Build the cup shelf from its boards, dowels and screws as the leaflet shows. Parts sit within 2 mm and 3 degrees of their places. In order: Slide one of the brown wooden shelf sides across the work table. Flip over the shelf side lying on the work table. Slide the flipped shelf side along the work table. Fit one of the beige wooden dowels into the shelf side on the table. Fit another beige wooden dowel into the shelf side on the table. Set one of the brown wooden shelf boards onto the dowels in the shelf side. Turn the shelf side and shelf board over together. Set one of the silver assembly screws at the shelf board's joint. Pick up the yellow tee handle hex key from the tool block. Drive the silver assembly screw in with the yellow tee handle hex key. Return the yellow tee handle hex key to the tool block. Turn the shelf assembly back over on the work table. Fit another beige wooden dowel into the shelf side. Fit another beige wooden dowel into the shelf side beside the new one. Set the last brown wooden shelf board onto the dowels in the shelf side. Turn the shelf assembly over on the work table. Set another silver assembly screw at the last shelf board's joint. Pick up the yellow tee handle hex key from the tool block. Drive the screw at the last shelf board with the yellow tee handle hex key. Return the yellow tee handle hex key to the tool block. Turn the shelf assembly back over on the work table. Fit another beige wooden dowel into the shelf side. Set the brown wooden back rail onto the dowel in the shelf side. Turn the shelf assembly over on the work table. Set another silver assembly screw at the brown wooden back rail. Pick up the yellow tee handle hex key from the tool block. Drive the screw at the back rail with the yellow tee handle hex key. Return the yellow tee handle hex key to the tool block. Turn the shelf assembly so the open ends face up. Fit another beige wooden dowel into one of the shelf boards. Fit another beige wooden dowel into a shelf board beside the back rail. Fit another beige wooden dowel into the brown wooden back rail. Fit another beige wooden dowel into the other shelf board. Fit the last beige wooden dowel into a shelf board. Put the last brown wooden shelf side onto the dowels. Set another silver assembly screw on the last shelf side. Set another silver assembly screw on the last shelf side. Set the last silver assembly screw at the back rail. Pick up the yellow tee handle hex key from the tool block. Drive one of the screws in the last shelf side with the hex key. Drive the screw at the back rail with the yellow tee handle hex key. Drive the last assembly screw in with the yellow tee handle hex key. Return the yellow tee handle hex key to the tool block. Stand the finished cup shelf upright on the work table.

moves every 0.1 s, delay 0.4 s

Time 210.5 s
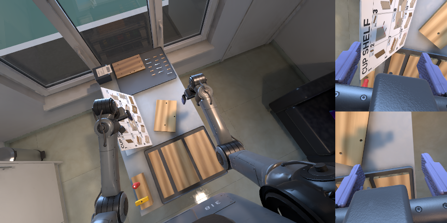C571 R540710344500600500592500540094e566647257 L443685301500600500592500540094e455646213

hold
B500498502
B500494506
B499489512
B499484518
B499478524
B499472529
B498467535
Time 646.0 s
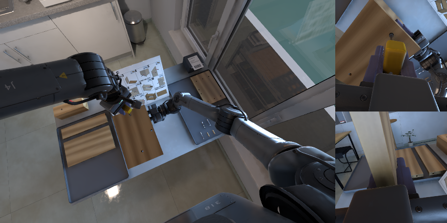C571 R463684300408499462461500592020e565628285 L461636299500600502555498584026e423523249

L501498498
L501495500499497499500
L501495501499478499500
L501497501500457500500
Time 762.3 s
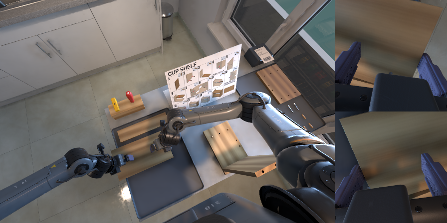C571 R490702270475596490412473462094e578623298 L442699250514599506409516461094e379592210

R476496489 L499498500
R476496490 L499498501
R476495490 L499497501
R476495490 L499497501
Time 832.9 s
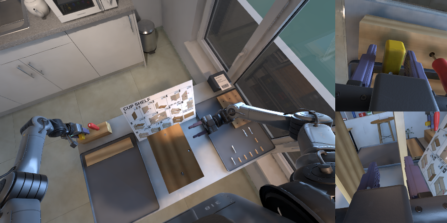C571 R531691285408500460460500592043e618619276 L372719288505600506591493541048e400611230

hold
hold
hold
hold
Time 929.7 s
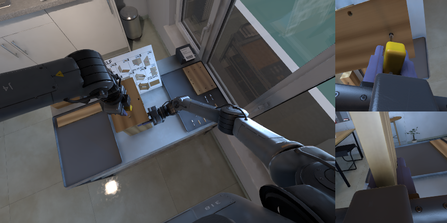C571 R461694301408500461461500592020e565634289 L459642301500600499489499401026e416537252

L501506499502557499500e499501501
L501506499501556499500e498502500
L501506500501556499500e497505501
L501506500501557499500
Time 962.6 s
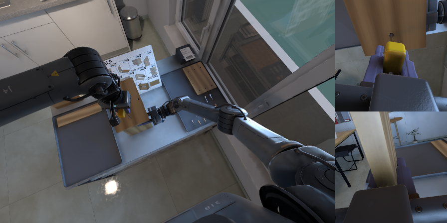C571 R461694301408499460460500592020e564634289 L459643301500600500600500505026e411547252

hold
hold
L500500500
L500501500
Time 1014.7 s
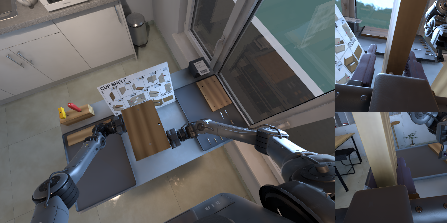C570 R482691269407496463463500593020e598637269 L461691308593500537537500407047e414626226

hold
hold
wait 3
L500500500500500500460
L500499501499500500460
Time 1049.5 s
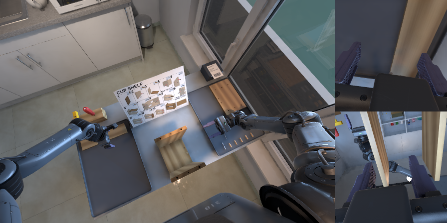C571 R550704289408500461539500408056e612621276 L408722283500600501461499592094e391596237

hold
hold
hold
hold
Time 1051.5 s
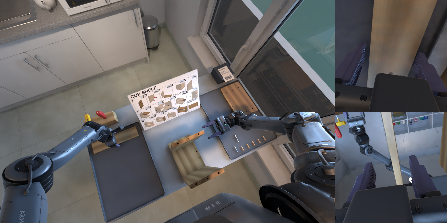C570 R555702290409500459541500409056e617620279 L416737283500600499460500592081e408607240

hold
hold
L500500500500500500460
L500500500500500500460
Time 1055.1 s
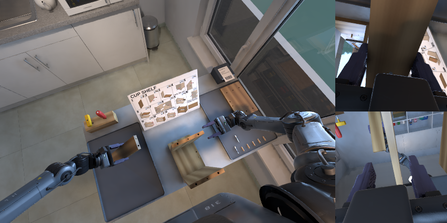C570 R555702290409500459541500409056e617620279 L445699263570564531460500592070e378593197

L514492494506500484500
L514492495507499484500
L513492495507499485500
L512493494506500486500
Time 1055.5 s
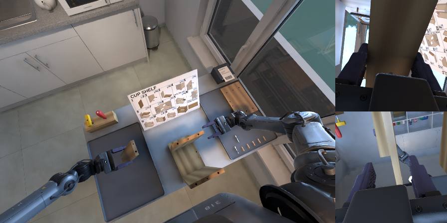C570 R555702290409500459541500409056e617620279 L452694259583542537460499591070e379598192

L509493495505500488500
L506495497504500491500
L503497498503500494500
L502498499
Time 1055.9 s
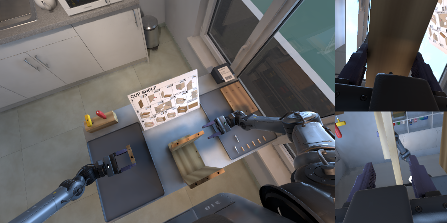C570 R555702290409500459541500409056e617620279 L458690256590516540459500591070e384607190

hold
hold
hold
B497497500
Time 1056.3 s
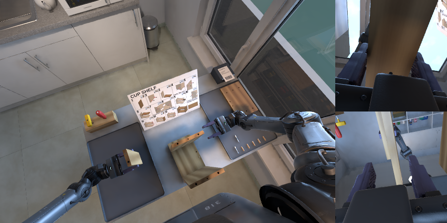C570 R555702290409500459541500409056e617620279 L461688255591501541459500591070e387613189

B490489500
B480478499
B471468499
B465462499
B463459499
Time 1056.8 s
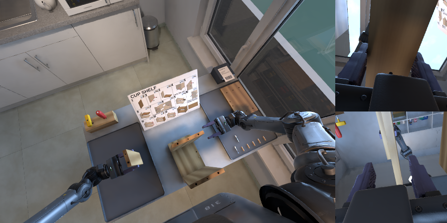C570 R555702290409500459541500409056e617620279 L461688255591500541459499591070e388613188

B463459499
B466463499
B473470500
B482479500
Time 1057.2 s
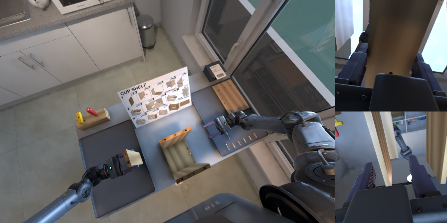C571 R556704292409500458542500409056e618622281 L463690255591500542458500591070e390615188

B492491500
hold
hold
hold
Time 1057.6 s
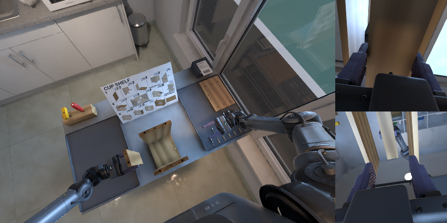C571 R557704288409500459541500409056e618621277 L464689253591500541459500591070e389614187

hold
hold
hold
R496501499 L506500502
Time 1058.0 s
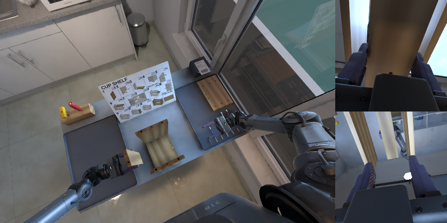C570 R554703294408500461539500408056e617620281 L460688260592501540460499592070e386613194

R493502498 L514500505
R489503497 L524499510
R485503497 L531499515
R481504496 L538500517
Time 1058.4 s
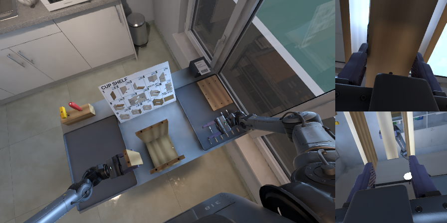C570 R555702294408500461539500408056e617620281 L461688259592500540460500592070e386613194

R480505496 L540501517499499500500
R480506496 L536501515
R480506496 L531501513
R480506496 L527500513
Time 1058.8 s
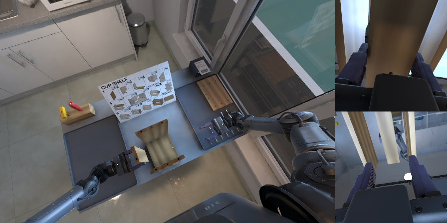C570 R550704292408500460540500408056e615621282 L471688264592500540460500592070e389616198

R480506495 L527500513
R481505495 L527500512
R482504496 L527500512
R487503497 L526500512
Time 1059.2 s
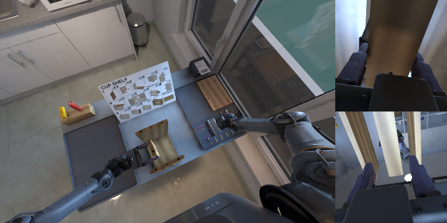C570 R541706291408500460540500408056e611624282 L487689270592501540460500592070e395622204

R491502498 L523501511
R496501499 L518503508
L512505505
L507505503
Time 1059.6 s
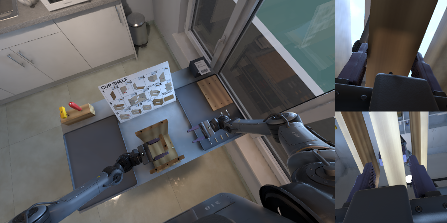C570 R532708288408500460540500408056e607627283 L499689276591501540460500591070e401627210

L504504502
L501503501
L500501500
hold
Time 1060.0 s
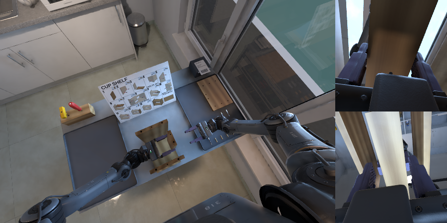C570 R530709288408500460540500408056e606627283 L507691279591501540460500591070e407630213

hold
hold
hold
hold
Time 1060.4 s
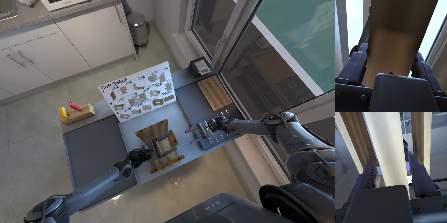C570 R530709288408500461539500408056e606627283 L508692280591501540460500591070e408631214

R499500500
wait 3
L500500500
L500501500
L501502500
hold
L500501500
L499501500
hold
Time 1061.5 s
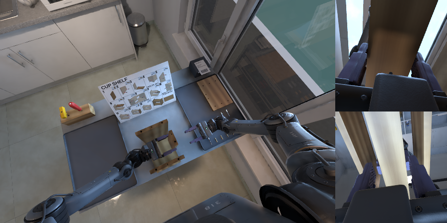C570 R530709288408500460540500408056e606627283 L508692280591501540460500591070e408631214

L500501500
L500502500
L500502500
L500502500500500499500
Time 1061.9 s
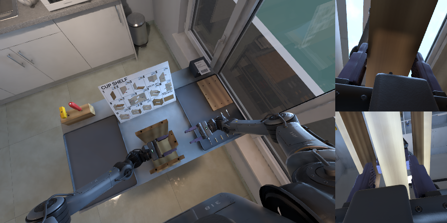C570 R530709288408500460540500408056e606627283 L508693280591501540460500591070e409631214

L500503499
L501504499
L501504499
L501504500
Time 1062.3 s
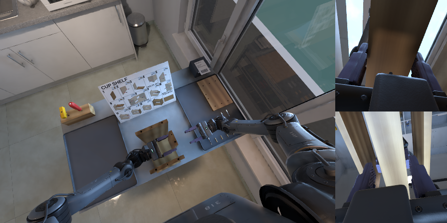C570 R530709288408500460540500408056e606627283 L508694280591501540460500591070e410632214

L501505499
R501500500 L501505499
L501506499
L501506499
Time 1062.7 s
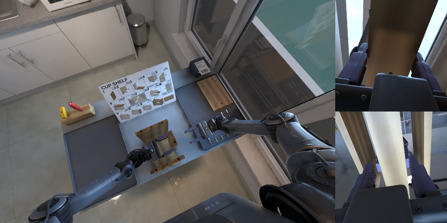C570 R530709288408500461539500408056e606627283 L508695280591500540460500591070e410632214

L501506499
hold
hold
L500507498
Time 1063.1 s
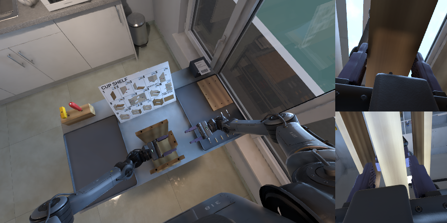C571 R527712283408500460540500408056e603630279 L506698275591500541459501591070e409635208

L500508498
L500509498
L500509498
L500510498
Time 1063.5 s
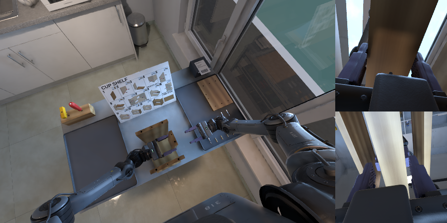C570 R530709288408500461539500408056e606627283 L508695280592500540460501592070e411633214

L499510498
L499511497
L499512497
L499512497
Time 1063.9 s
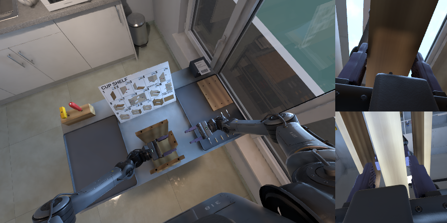C570 R530709288408500460540500408056e606627283 L508696280592499540460501592070e412633214

L499513497
L499514497
L498515497
L498515497
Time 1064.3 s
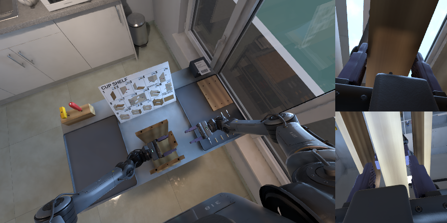C571 R527712284408500460540500408056e603630279 L506699275591498541459501591070e411637208

hold
hold
L498515497
L498516496
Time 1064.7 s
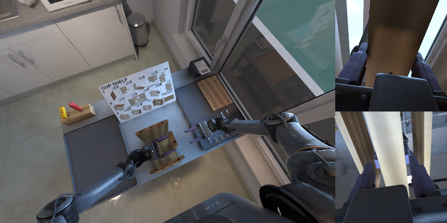C571 R527712284408500460540500408056e603630279 L506700275591497541459501591070e412637208

L498516496
L498517496
L498518496
L498518496
L498519496
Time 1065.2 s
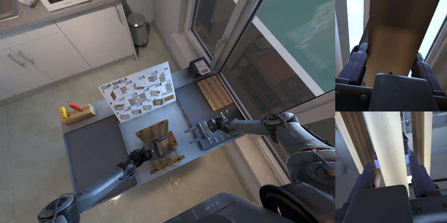C571 R527712284408500460540500408056e603630279 L506700275591496541459501591070e413638208

hold
L497519495
hold
hold
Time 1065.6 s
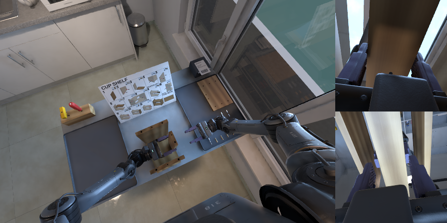C570 R527712284408500460540500408056e603630279 L506701275591495540459501591070e414638208

L497518496
L497516496
L497514497
L498511497
L498509498
L498507498497499506520
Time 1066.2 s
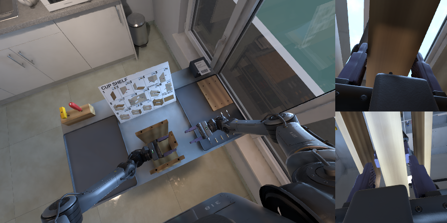C570 R527712284408500460540500408056e603630279 L506701275591494540459500591070e414639208

L498506498498499505500
L499505499
hold
L499500500
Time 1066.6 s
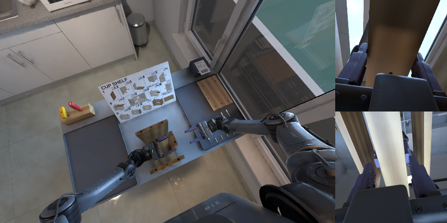C570 R530709288408500460540500408056e606627283 L509698280591496540460500592070e415636214

L493500497
L485501493
L473501487
L464500483
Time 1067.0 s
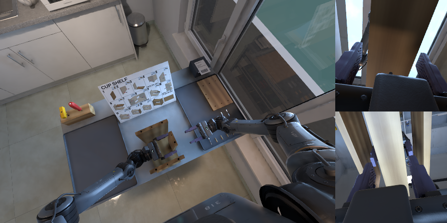C570 R530709288408500460540500408056e606627283 L508699280591499541459500591090e414635214

R499501500 L460500482
R499501501500500500486 L460500484
R495501505 L459500483
R490500509 L457500482
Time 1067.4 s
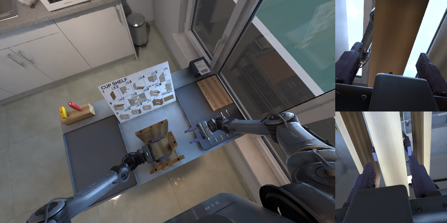C570 R530709288408500461539500408056e606627283 L499699276591500541459500591090e409633211

R484499513500499500500 L460502481
R482500515 L467504479500501500460
R481500517 L482510474500501499460
R480500517 L496517468500500499460
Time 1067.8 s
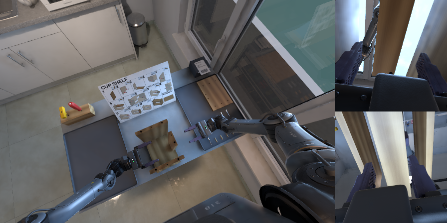C570 R528709290408500461539500408056e605628283 L481699268591500541459500591090e400627204

R480500516 L510519464
R479501514 L518516466500500500470
R477500510 L523510476
R475499505 L525505486
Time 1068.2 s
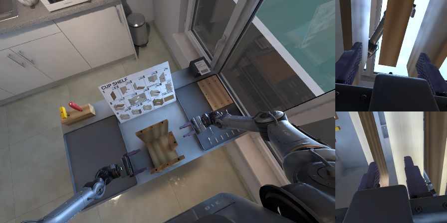C570 R520709296409500460540500409042e598629285 L469702257592500540460500592085e396624197

R477500501 L526502498
R478500498 L526501505
R479500496 L526502509
R479500494 L525502511
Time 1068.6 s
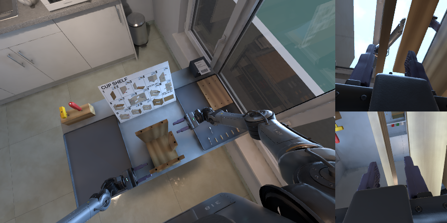C570 R510709302409500460540500409042e589631287 L477708245591500540460501591050e400628192

R480500492 L523501510
R480500491 L520500508
R480500490 L515500507
R480501490 L510500505
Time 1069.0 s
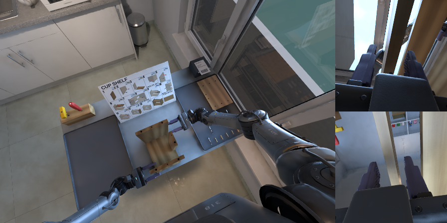C570 R500709301408500460540500408042e584632287 L489709247592500540460501592047e404632194

R481501492
R483500493 L501500501
R487500495
R491500496 L500500500
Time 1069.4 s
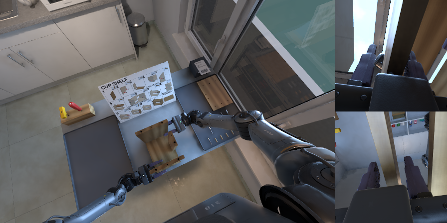C570 R491709297408500460540500408042e580633287 L497709250592500540460501592047e408634197

hold
hold
hold
R500500500500500500460 L500500500500500501460
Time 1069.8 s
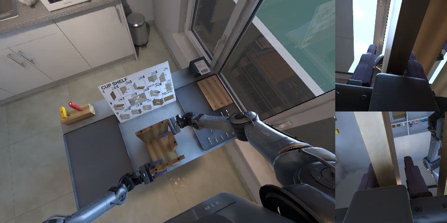C570 R485709294408500460540500408042e577634287 L498709251592500540460501592047e408635198

R500500500500500500460 L500500501500500501460
R500500500500500500460 L499500501501500500460
R500500500500500500462
hold
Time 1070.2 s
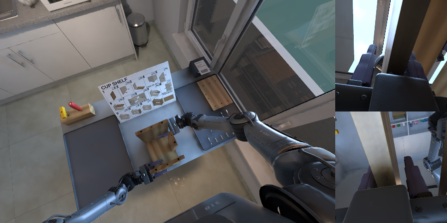C570 R484709294408500460540500408042e576634287 L498709251592500540460500592047e408635198

L500500500500500500467
hold
hold
hold
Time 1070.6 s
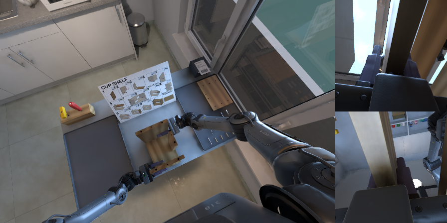C570 R484709294408500460540500408020e576634287 L497709251592500540460499592026e408634198

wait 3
R500498500 L500498500
R500496500 L500496500
R499492500 L500491500
R499488501 L500487501
R499487502 L500486502
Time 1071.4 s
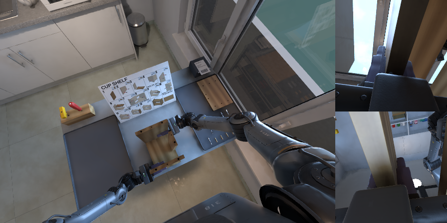C570 R484709294408499460540500408020e576634286 L497709251592500540460500592021e408634198

R500488501 L500488501
R500489500 L500489501
R500492501 L500492501
hold
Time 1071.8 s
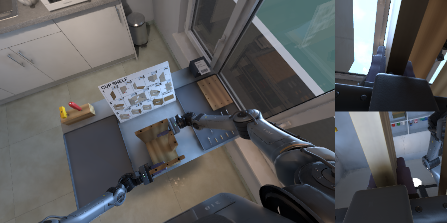C570 R484705293408499460540500408020e579633288 L497705250592500540460500592021e405633198

L500498501
hold
hold
hold
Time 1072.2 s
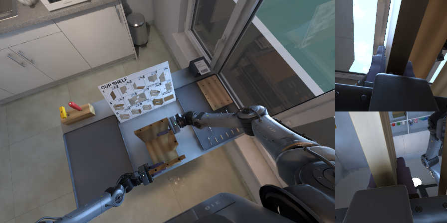C570 R484702293408499460540500408020e583630291 L497702251592500540460500592021e403630198

hold
L499498501
L499498502
R499499502
R500499501501499499500
hold
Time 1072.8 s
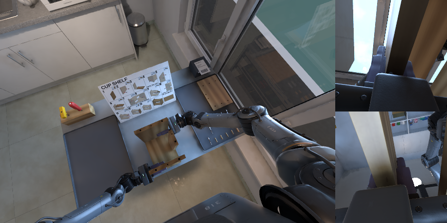C570 R484702293408499460540500408020e583630291 L497702251592500540460500592021e402630198

hold
hold
hold
R499499502498499498500 L499495501498500499500
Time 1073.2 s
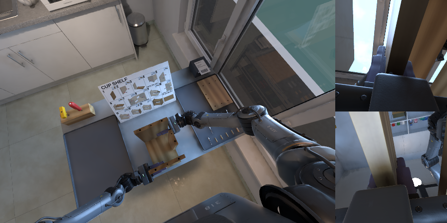C570 R484702294408500460540500408020e583630291 L497702251591500540460500591021e402630198

R498498502495499497500 L498489502495500498500
R496496503492499495500 L496482503492500496500
R495495503489500494500 L495476504488500494500
R496495503486500493500 L494471505486500494500
R496495503484500493500 L493469506484500493500
